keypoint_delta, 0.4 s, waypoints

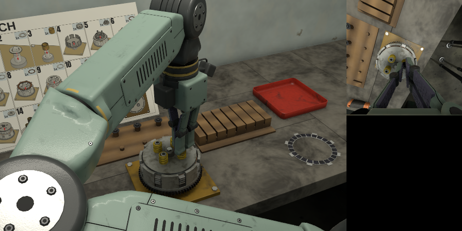R 4 422 525, 0 100 0, 70 0 -71, 6. Base. Camera 538, -1 57 82, 100 3 0

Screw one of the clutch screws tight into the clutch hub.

R501501500520500503479500498 B500500500
